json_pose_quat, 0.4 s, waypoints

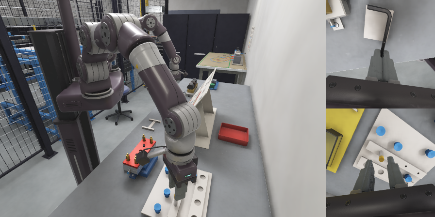R 328 -600 945, 0 0 -100, -23 97 0, 28. L 485 230 907, 0 0 -100, -78 -63 0, 5. Base. Camera 247 -892 1353, 13 88 -47, 99 -14 0
{"right": {"position": [0.328, -0.600, 0.945], "rotation": [0.000, -0.114, 0.993, 0.002], "gripper": 0.028}, "left": {"position": [0.485, 0.230, 0.907], "rotation": [0.002, -0.902, 0.431, 0.001], "gripper": 0.005}, "base": [0.000, 0.000, 0.000]}

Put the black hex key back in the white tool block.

{"right": {"position": [0.329, -0.600, 0.944]}, "left": {"position": [0.485, 0.230, 0.887], "gripper": 0.000}}
